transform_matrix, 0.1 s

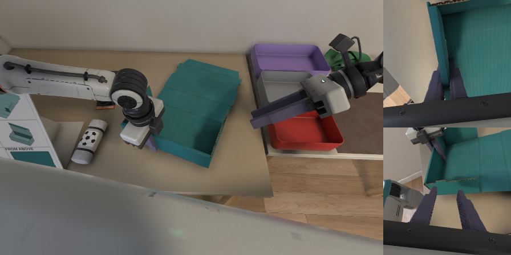R 420 -96 180, -19 76 -62, 88 -15 -45, 42. L 356 181 39, 2 0 -100, 98 -18 2, 9. Base. Head 12 58. Camera 138 14 543, 52 11 -85, 21 -98 0
right matrix: 0.439 0.878 -0.190 0.420 0.630 -0.150 0.762 -0.096 0.641 -0.455 -0.619 0.180; gripper: 0.042
left matrix: 0.184 0.983 0.025 0.356 0.983 -0.184 -0.003 0.181 0.002 0.025 -1.000 0.039; gripper: 0.009
base: 0.000 0.000 0.000
head: 0.208 1.012

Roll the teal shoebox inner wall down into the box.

right matrix: 0.499 0.848 -0.180 0.440 0.543 -0.144 0.828 -0.117 0.675 -0.511 -0.532 0.184; gripper: 0.044
left matrix: 0.196 0.980 0.044 0.356 0.981 -0.196 -0.008 0.180 0.001 0.044 -0.999 0.047; gripper: 0.007
